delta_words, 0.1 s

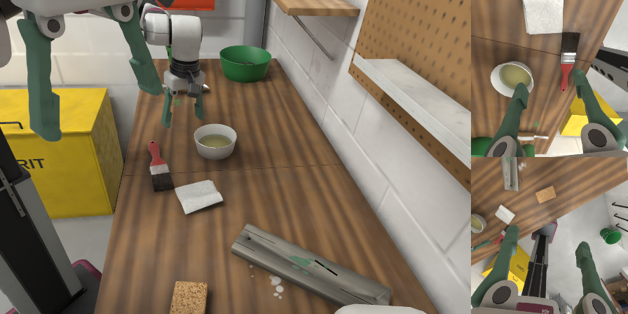R -120 154 275, 0 100 0, -60 0 -80, 100. L -111 424 694, -8 100 -1, -81 -7 -59, 80. Camera 594, 3 62 78, 100 -5 0

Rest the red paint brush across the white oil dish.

R right 0 tipaway 0 L left 34 down 40 near 9 tipnear 3 cw 8 tipleft 1
